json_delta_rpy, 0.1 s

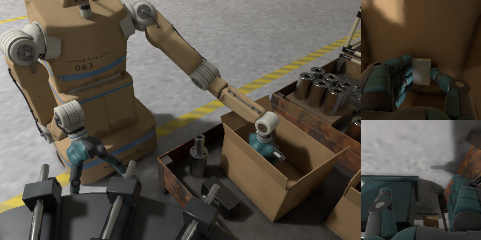R 551 -202 369, 47 0 -88, 0 100 0, 156, tips 0 -96 181, 43 93 184, 14 93 184, -14 93 184, -43 93 184. L 740 455 178, 1 6 -100, 0 -100 -6, 45, tips 0 37 180, 43 -34 184, 14 -34 184, -14 -34 184, -43 -34 184. Camera 1175 -322 1167, -60 45 -66, 60 80 0

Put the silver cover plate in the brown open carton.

{"left": {"position": {"x": -0.8, "y": 0.3, "z": -1.4}, "grip": 0.19}}
